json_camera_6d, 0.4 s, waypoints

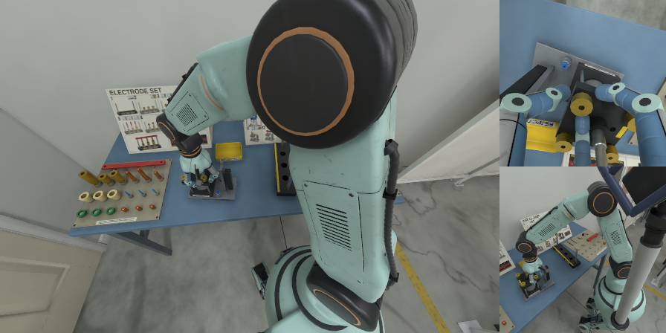R -167 43 601, 0 58 81, -98 -16 12, 34, tips 0 -25 147, 22 12 147, -22 12 147. Base. Head -24 54. Camera 1520, 0 -58 -81
{"arm": {"position": [-0.167, 0.043, 0.601], "rotation": [-0.203, 0.795, -0.572, -0.979, -0.164, 0.120], "gripper": 0.034, "thumb": [0.000, -0.025, 0.147], "index": [0.022, 0.012, 0.147], "middle": [-0.022, 0.012, 0.147]}, "base": [0.000, 0.000, 0.000], "head": [-0.419, 0.948]}

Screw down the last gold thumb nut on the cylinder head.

{"arm": {"position": [-0.167, 0.043, 0.601], "rotation": [-0.204, 0.795, -0.572, -0.979, -0.165, 0.121], "gripper": 0.007, "thumb": [0.000, -0.016, 0.147], "index": [0.013, 0.007, 0.147], "middle": [-0.015, 0.009, 0.147]}, "base": [0.000, 0.000, 0.000], "head": [-0.419, 0.948]}
